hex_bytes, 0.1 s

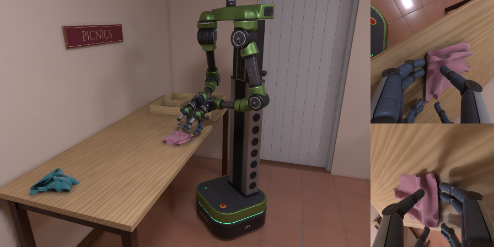R -47 683 1812, -39 87 -31, 67 50 56, 29, tips 0 -24 146, 12 23 147, -12 23 147. L 28 682 1718, -39 86 -32, -68 -50 -53, 29, tips 0 24 146, 12 -23 146, -12 -23 147. Base. Camera 726, -1 34 94, 100 3 0

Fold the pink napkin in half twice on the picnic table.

7FF7FD7B97EB80880BC3A8008008008008008008008008008008047BB8127F680BC2C800800800800800800800800800800800800
